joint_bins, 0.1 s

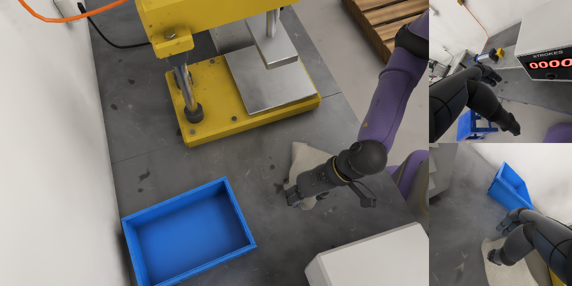R joints -16 17 4 105 -16 -68 62, 325 -427 42, -1 -1 -100, 57 -82 1, 42, tips 17 12 106, 26 69 106, 7 69 106. L joints 32 1 -65 110 -1 -109 65, 353 -42 226, -8 0 -100, -100 0 8, 83, tips 17 11 104, 26 -92 107, 7 -92 107. Torso joints 499. Camera 618 -421 868, -35 -30 -89, -48 87 -11

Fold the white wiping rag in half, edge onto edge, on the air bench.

129 127 127 122 126 132 130 131 128 128 128 128 128 128 128 128 128 128 128 128 128 128 128 128 255 128 128 128 128 128 128 128 128 128 128
